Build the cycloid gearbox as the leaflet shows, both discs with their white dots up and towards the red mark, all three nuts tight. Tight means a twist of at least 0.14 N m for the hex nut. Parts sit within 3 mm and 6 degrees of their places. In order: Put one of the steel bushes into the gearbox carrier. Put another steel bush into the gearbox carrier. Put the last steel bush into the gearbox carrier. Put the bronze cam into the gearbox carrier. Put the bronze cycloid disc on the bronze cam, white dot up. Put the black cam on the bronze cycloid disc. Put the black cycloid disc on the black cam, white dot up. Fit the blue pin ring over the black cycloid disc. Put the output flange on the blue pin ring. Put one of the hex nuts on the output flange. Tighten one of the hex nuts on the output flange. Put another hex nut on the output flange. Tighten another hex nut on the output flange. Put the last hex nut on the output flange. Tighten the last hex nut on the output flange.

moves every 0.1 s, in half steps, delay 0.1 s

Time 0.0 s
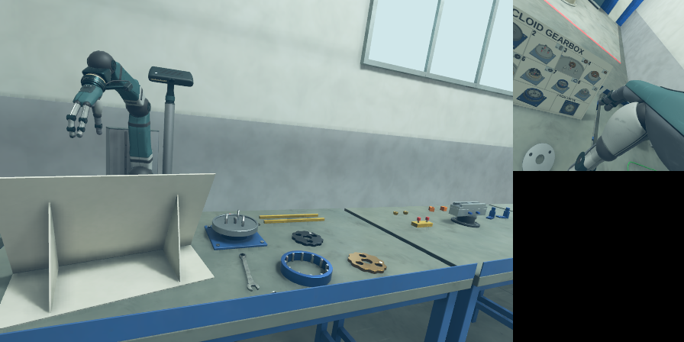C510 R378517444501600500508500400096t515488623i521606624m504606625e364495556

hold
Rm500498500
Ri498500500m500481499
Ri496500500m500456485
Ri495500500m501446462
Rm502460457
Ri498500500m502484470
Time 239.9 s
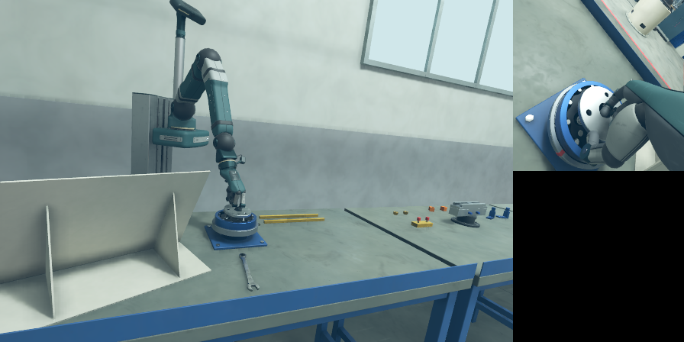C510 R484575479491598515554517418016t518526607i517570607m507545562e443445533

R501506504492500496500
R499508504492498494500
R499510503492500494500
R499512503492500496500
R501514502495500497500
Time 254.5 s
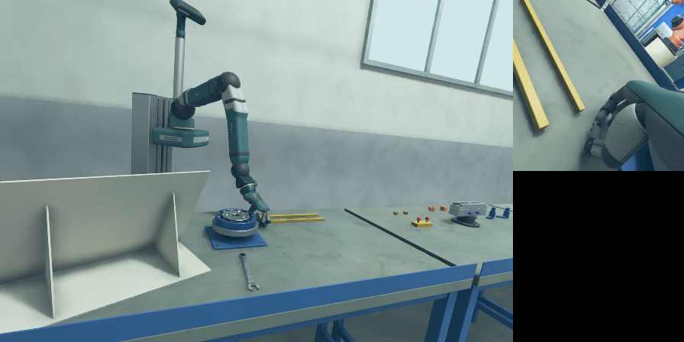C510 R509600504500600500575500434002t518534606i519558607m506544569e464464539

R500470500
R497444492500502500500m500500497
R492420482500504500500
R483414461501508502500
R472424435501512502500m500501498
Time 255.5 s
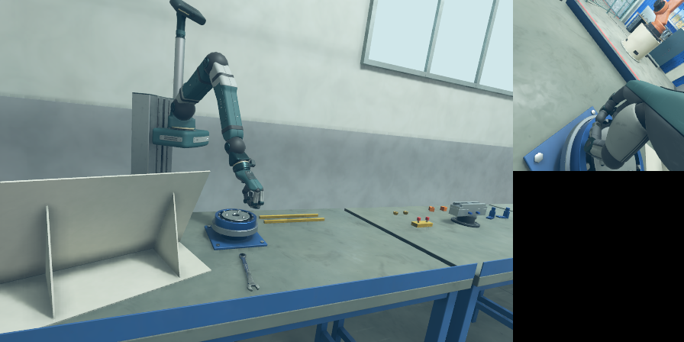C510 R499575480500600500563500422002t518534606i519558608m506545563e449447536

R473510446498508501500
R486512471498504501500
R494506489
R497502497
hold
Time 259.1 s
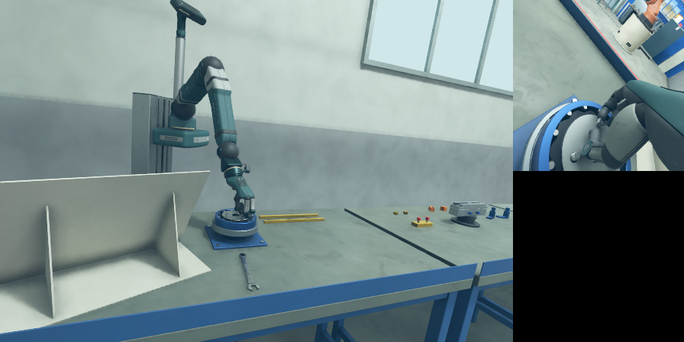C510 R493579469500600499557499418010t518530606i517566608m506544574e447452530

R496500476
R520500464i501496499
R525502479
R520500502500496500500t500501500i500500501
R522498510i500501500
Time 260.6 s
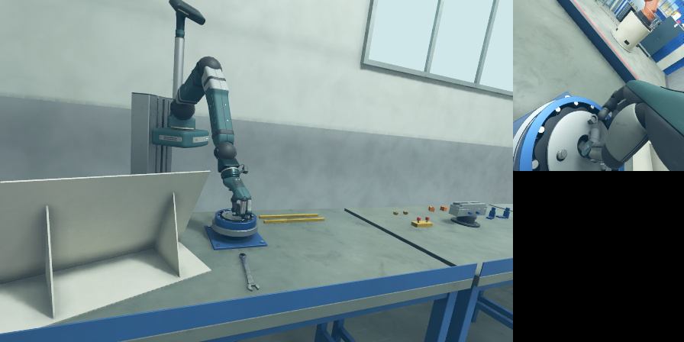C510 R492579465500600500555500417009t518530606i518565608m506544574e446453529

R523502505500496500500
R520500510500496500500
R525500511500496500500t505502499
R508500523
R480500534t502503499
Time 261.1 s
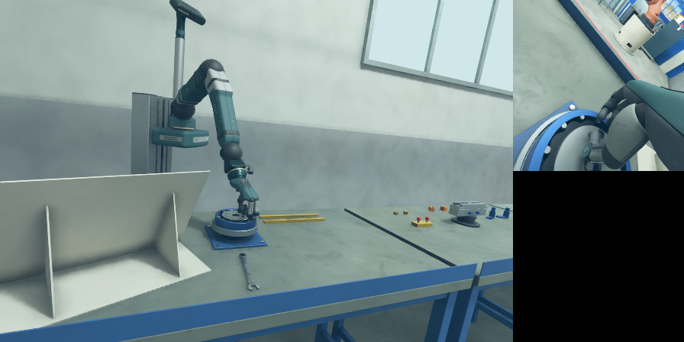C510 R498579467500600500558500419010t518529607i518564608m506544574e448455529

R470498518500502500500t500501500
R477498495500504500500t499500500
R479502488500504500500
R473502484500506500500
R489502472
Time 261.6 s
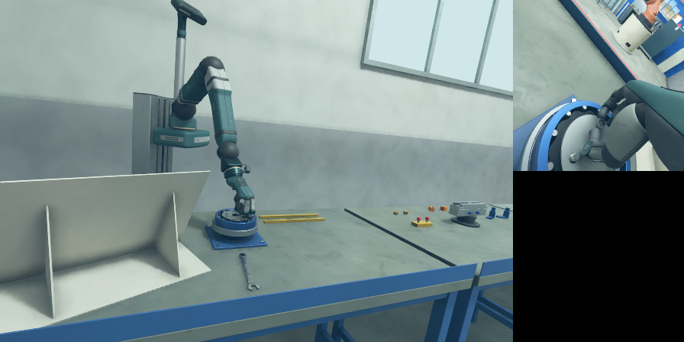C510 R493579469500600499556499417010t518530606i518567609m506544574e446452530

R517500463i500496498
R530500482500498500500i500499499
R521502506500496500500
R520500510500496500500
R525500511500496500500t505502499
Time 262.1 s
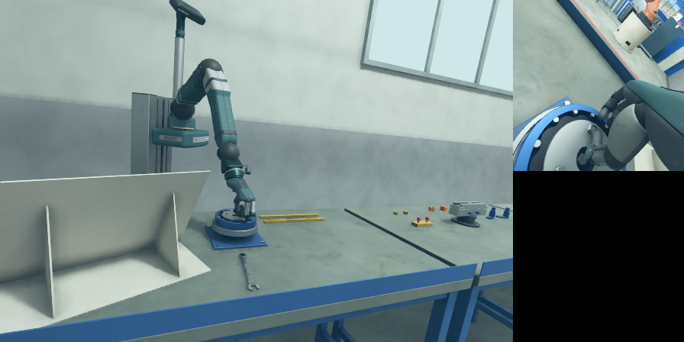C510 R495579465500600500556500417010t513528607i518564607m506544574e447455528

R508500525t506503498
R480500534
R470498518500502500500t500501500
R477498495500504500500t499499500
R479504488i500499500
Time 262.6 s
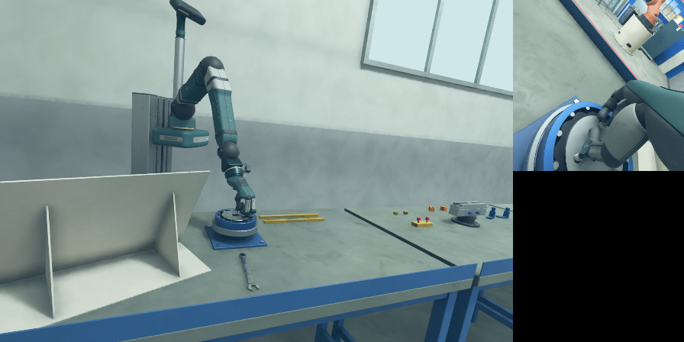C510 R494579470501600499557499418009t519531606i518565608m506544574e447452530

R474502485500506500500t499499500
R489502472502504499500
R517500463i500496499
R530500482500498500500
R521502506500496500500i500499500
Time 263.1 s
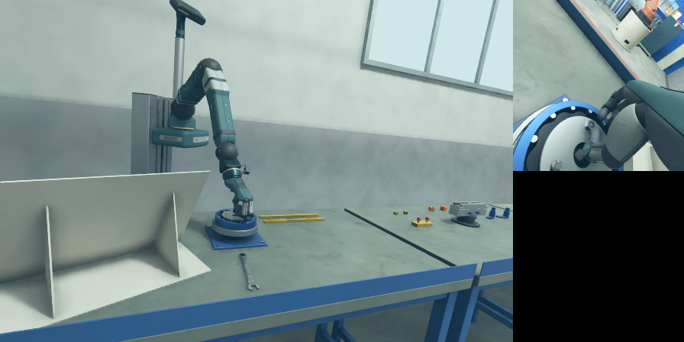C510 R493579463500600500555500417010t516528607i518564608m506544574e446455528

R520500510500496500500t503502500i500501500
R525500511500496500500i500501500
R508500523t505503499
R480502534t503504498
R471498520500502500500t500501499
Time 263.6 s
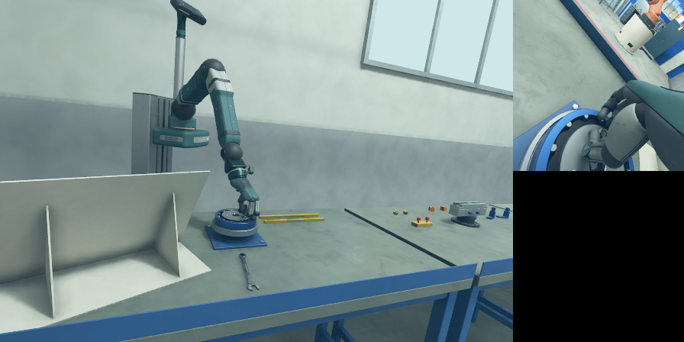C510 R497580469500600500558500419009t518530607i518564608m506544574e448454530

R478498497500504500500
R479502488500504500500
R474502485500504500500i499498499
R491502472502504499500i499496499
R517500463i500495499
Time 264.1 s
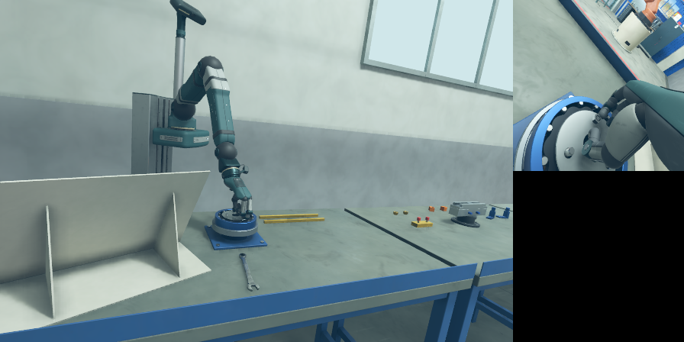C510 R491580467500600500556500417009t518530606i517566608m506544574e446452529

R527500480500498500500i500498500
R521500506i500501500
R522498510499496498500i500501500
R525500511498496501500t504502499
R507500521498496501500t504503498
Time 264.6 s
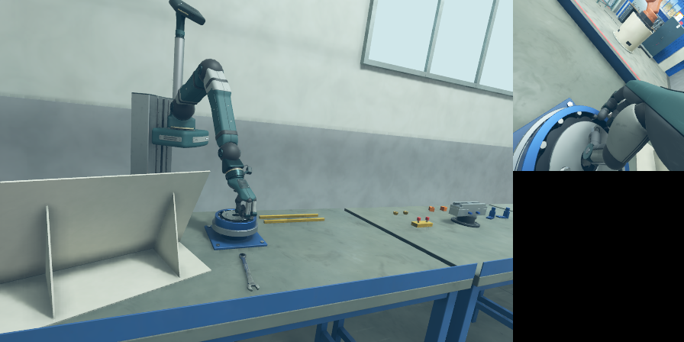C510 R496579466500600500557500418011t516528608i518564608m506544574e447455529

R480500534
R471498520500502500500t500501500
R478498497500504500500t499500500
R479504488503506501500
R474502485t499499500
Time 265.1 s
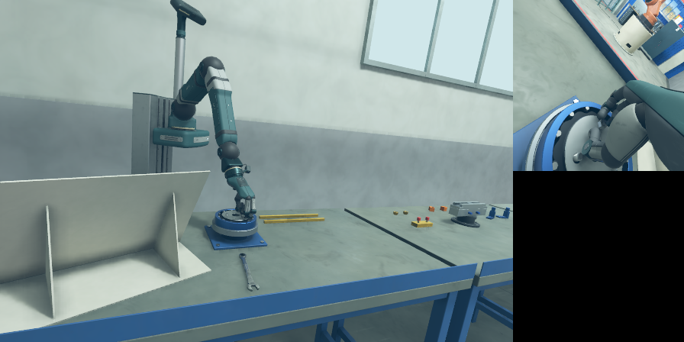C510 R494579470500600499557499418009t518531606i518566608m506544574e447452530

R489502472502504499500i499497499
R517500463i500496499
R530500482500498500500
R519502506500496500500i500499500
R505500515t504502499
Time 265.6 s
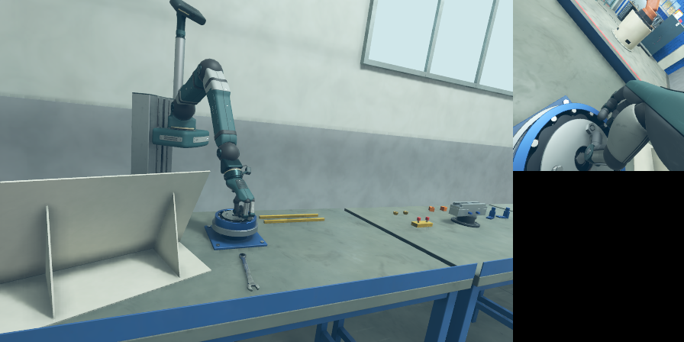C510 R494579464500600501556501417011t513528607i518564608m506544574e446455528

R499500517t506503499
R497500511t504502499i500501500
Rt502501500
R496500499t499500500
hold
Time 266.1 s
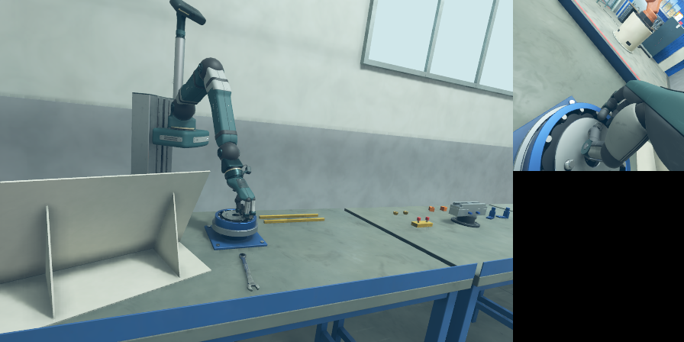C510 R494579467500600500556500417008t519530606i518564608m506544574e447454529

R500500500
hold
R501498508500498500500
R500500525500496500500
R497500524
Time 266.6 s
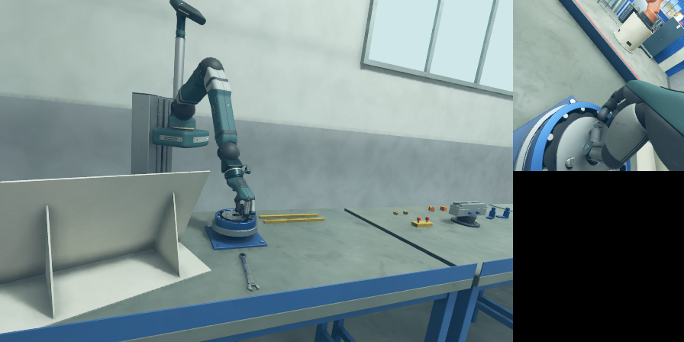C510 R494579468500600500557500418009t518530606i518565608m506544574e447454529

R492500503500502500500i500499500
R484502490500504500500
R476502491500504500500i500496499
R484502484500504500500i500495498
R508502468i501494498
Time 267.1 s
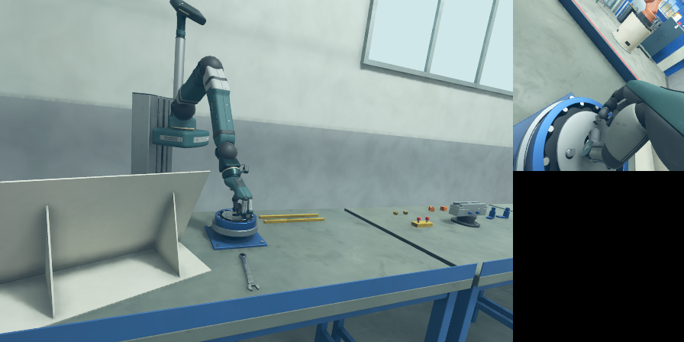C510 R492579468500600500556499417010t518530606i517567609m506544574e446452529

R523500467500500500500
R522500491500498500500i500500501
R521498508500496500500
R526500508500496500500t504503498i500502500
R515500514t504504498i500501500
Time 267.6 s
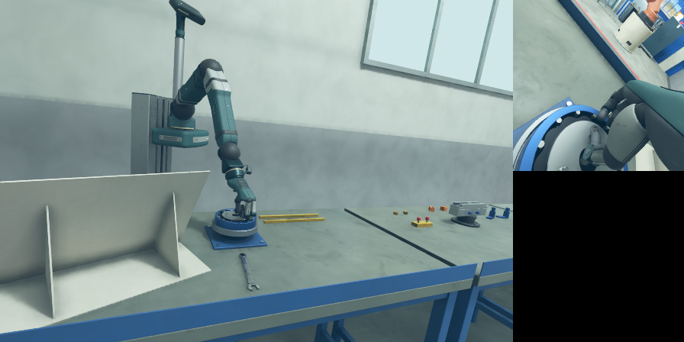C510 R496579466500600500557500418011t515527608i518563608m506544574e447455529

R490502528t503504497
R472502530t501502499
R477498508t499500500
R482500491500504500500t499499501
R475502487
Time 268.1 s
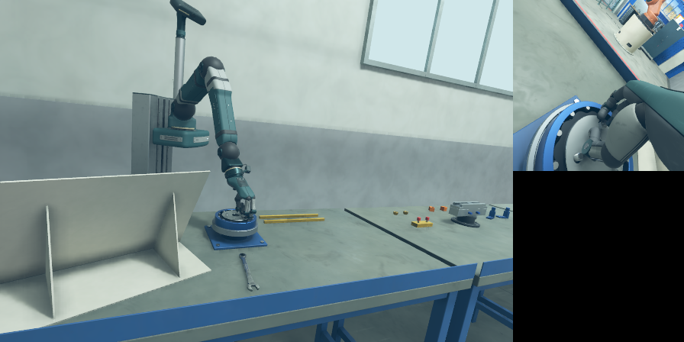C510 R494579470500600500557500418009t518531606i518566609m506544574e447453530

R479502480500504500500
R505500465i500496498
R526500470
R523500494500498500500
R520498508500496500500t502502499i500500501
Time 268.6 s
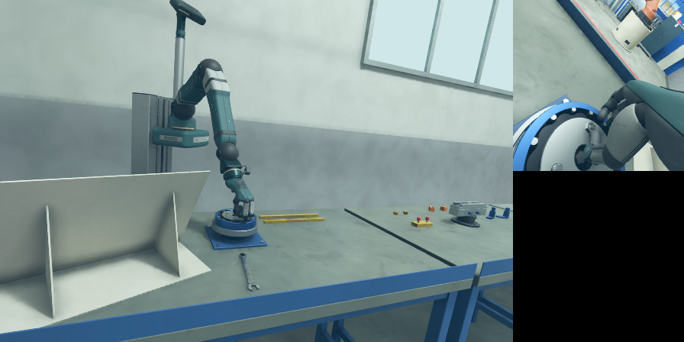C510 R494580464500600500556500417011t514527608i518563607m506544574e446455528

R526500508500496500500t504503498i500501501
R518500515t504504497
R494500532500498500500
R472502530500500500500t501502499
R475498506500502500500t500500501
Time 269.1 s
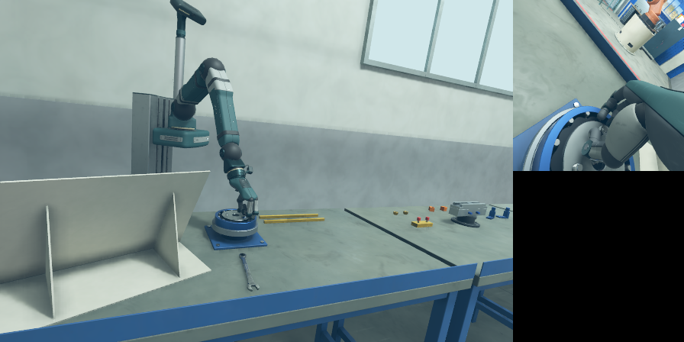C510 R495580470500600500558500419008t518531605i518564608m506544574e448454530

R482500489500504500500t499499501
R476504491502506499500i500497498
R484502484i500496498
R508500468i500495498
R525500468
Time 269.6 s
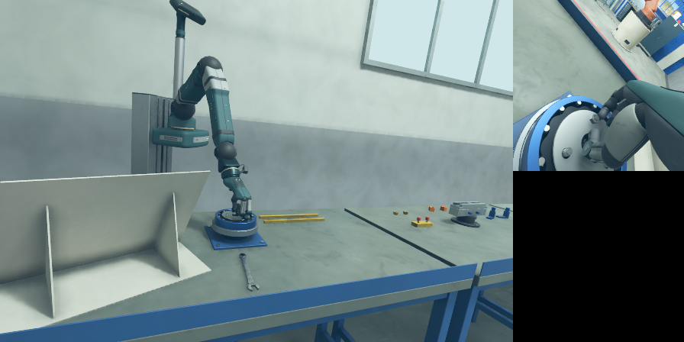C510 R491579467500600500555500417009t517530606i518564607m506544574e446453529

R523500492500496500500i500500501
R520498508i500501501
R526500508500496500500t504503498
R516500505t504504498
R491502505
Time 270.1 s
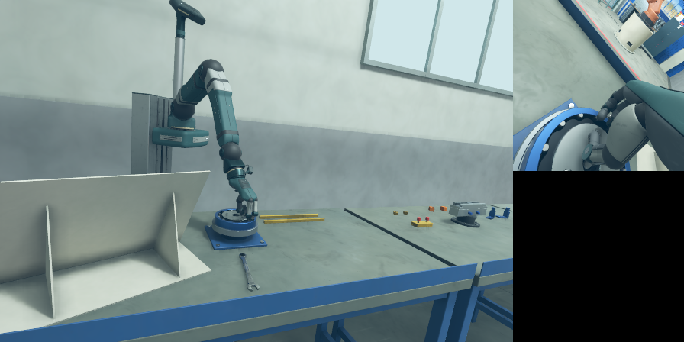C510 R497579466500600500557500418011t517527608i518564608m506544574e448455529

R477502506500502500500t502504498
R483498506t500502499
Rt498500500
Rt498498501
hold
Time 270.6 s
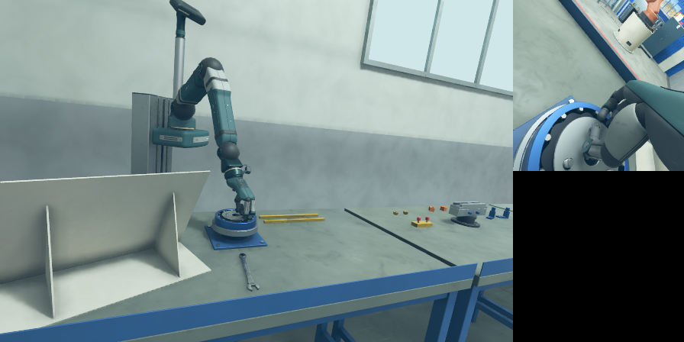C510 R494579467500600500557500418007t519532606i518564608m506544574e447454529

R500500500501504497500t499504501i500495500
R498502501504512492500
R497502499504512492500i501495500
R499502498t500501500i501495500
Rt500500498i500497498
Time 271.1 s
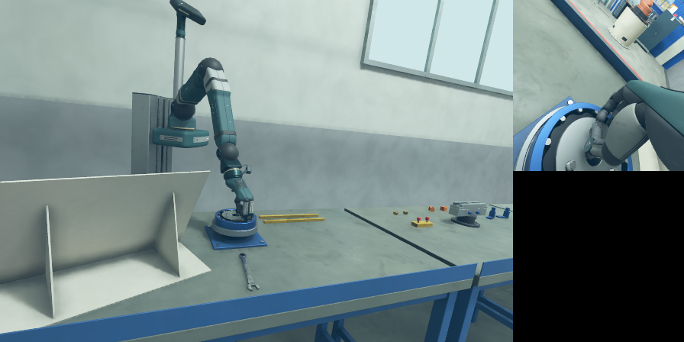C510 R494580467504600502551500414002t518534607i518559608m506544574e447454529

Rt501507495i501492495m500500498
Rt502513492i503488491m500500497
Rt502514492i503486491m500500497
Rt501515492i501485491m500500497
Rm500500497
R498500501503508495500t502515492m500500497
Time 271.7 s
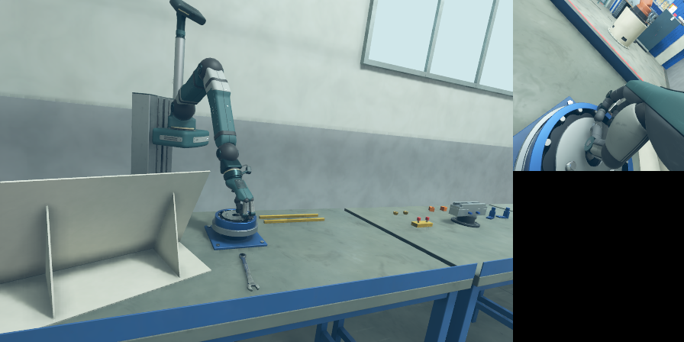C510 R494580467504600502551500414001t518535606i520558607m506544570e447454529

R497500499506520487500m500500497
R496502499510530480500
R496502501511536475500m500500497
R496502501510538472500
R496502501506538468500m500500497
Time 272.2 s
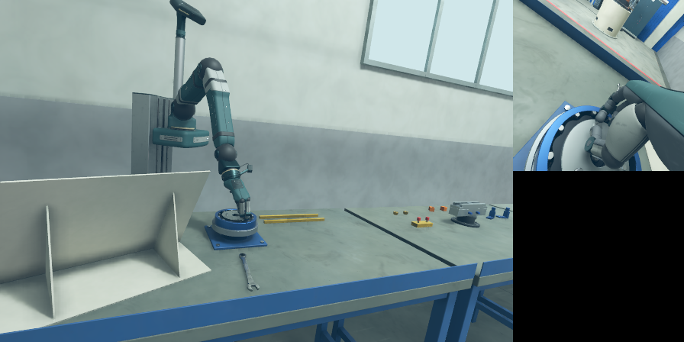C510 R494580467519598506533500406001t518535606i519558608m506544566e446454528

R496504501506536466500
R496504501504534467500
R497504503502530468500
R497504503500526468500
R499504503499522471500
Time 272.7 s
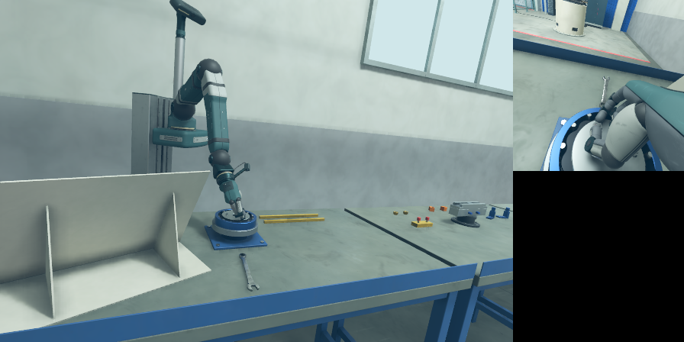C510 R495579467549587500501499400001t518535606i519558608m506544563e446456527

R499504503500518475500
R499504503499512484500
R501504502499504492500
hold
hold
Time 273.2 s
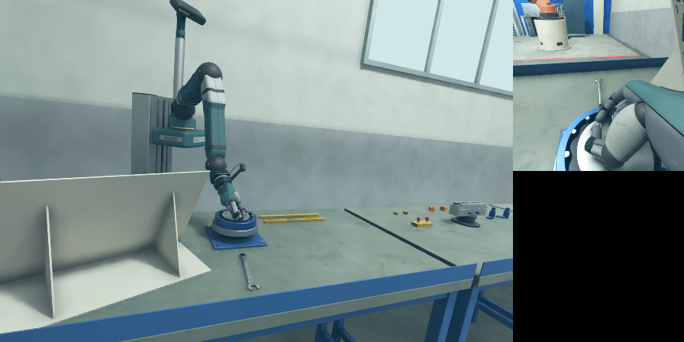C510 R495579467564576491487500401001t518535606i519558608m506544563e446459526

Rt502512494i502488493m500501500
Rt501504498i501496498
Rt500499500i500501500m500499500
Rt500497500i500503500m500499500
Rt499494501i499505500
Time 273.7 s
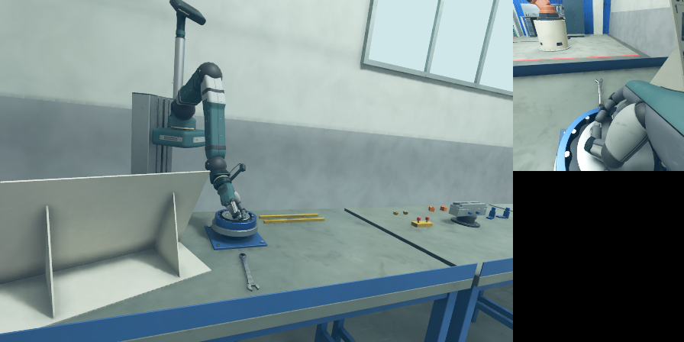C510 R495579467564576491486500401002t518534606i519558608m506545563e446459526

Rt500495500
R500500500500500500500t500498500
Ri500502501
hold
Ri500502501
hold
R500500500
R500500500499496504500
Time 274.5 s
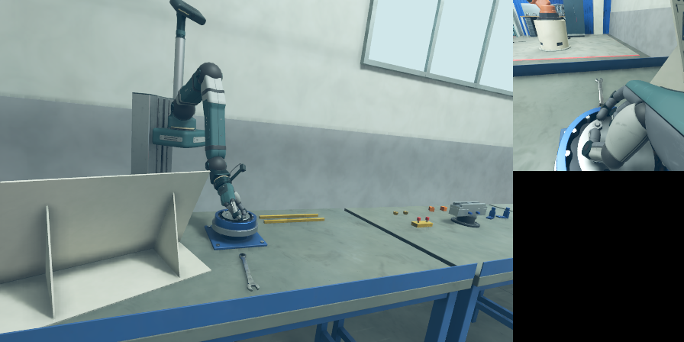C510 R495580467564576491487500401009t518530606i518564608m506544563e446459526

R502500499490482520500
R504498499479464539500
R504498499470448556500
R504500501465436566500i500499499
R507500502463430571500t498500501
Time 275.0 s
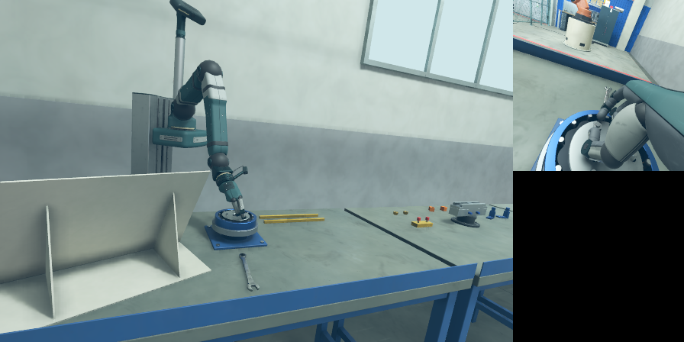C510 R495579467538592492521483404008t519530605i518564609m506544563e446457527

R507502502462428570500
R505504503461426568500t497499500
R505504503463426565500t498499500
R505502503470436554500t498498501
R503502503476450542500
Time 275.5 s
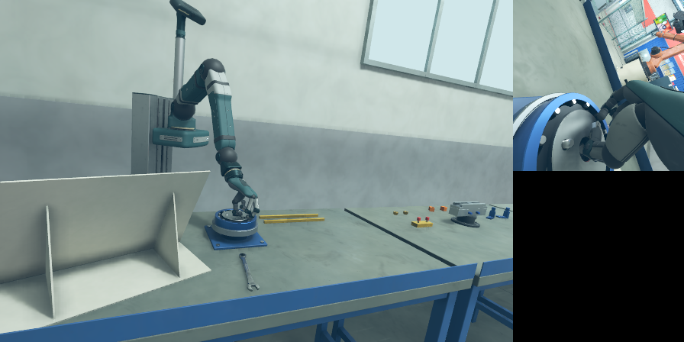C510 R494579466490593466585490448007t517531605i518564608m506544563e448454530

R503502501487472523500
R501500502496490508500t501500500
Ri500499501
hold
R500500500503504497500t501500500
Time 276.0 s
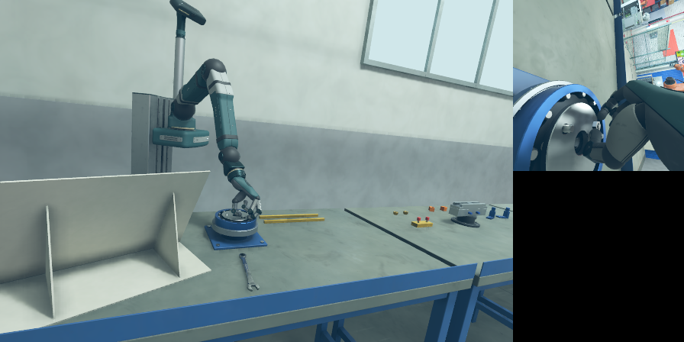C510 R494579466483588456593500464009t517530606i518564609m506544563e449454531

R499500498517522488500
R499500496533542479500i501499499
R499500496539550477500
R499500496534546480500i500501499m500500501
R499500498519528487500
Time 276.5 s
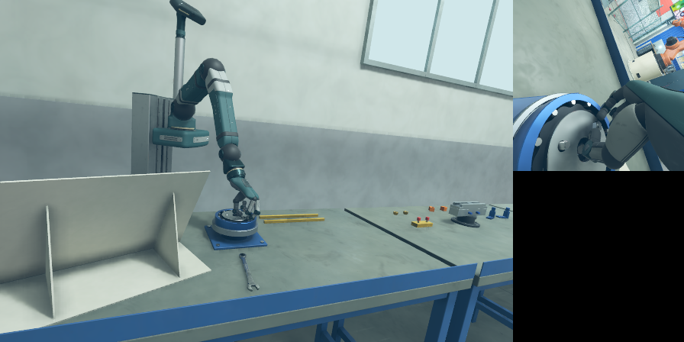C510 R494580466487598483578499437008t518530606i519563608m506544563e448454530

R500500500507510496500i499501500m500500505
Rm500500506
Rm500500506
Rt500505501i500495500m500500507
hold
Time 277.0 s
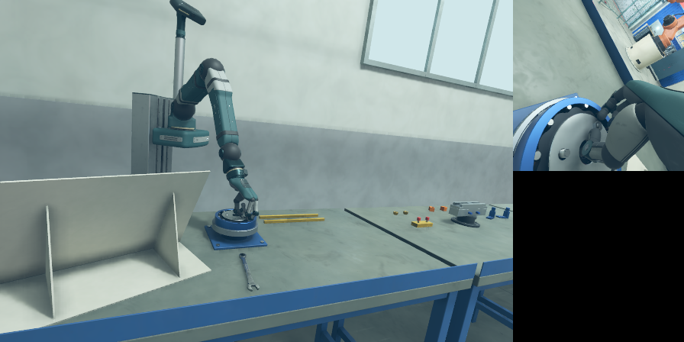C510 R494580467490599489572500431008t518530606i518564608m506544570e448454530

R500498500499502498500t500504500i501495500
R498500501504510494500t500500498i501497498
R497502499511520490500t501501498i501496498m500500498
R497502499514528485500t500502498m500500497
R499500498515534480500t500503499i500497499
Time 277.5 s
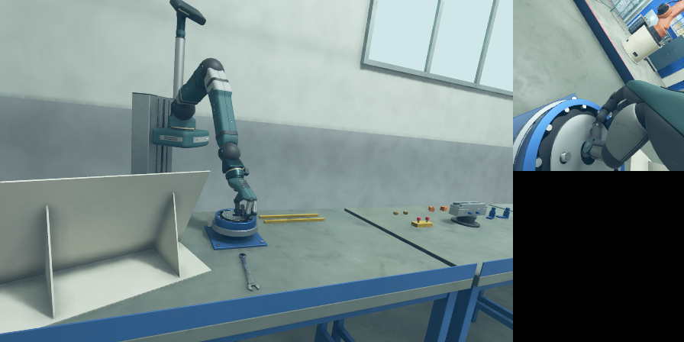C510 R494580467495600495565500424003t518533606i519559607m507544573e447454529

R497500499514536479500t500504499i500496499m500500498
R497500499513538477500t501505498m500500498
R497502499511538475500t501506498i501495498m500500498
R496502501508536474500i501494497m500500498
R496502501508532474500t501507497i501493497
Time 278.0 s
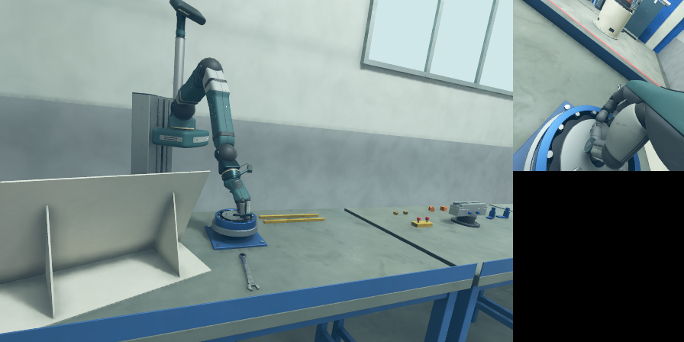C510 R494580467515599506538500407002t517533606i518559608m507544570e446454529

R498502501507530477500t501508497i501492496m500500499
R498504501506524479500
R498504501503520482500t502509496i502491495m500500499
hold
R498502501501504497500
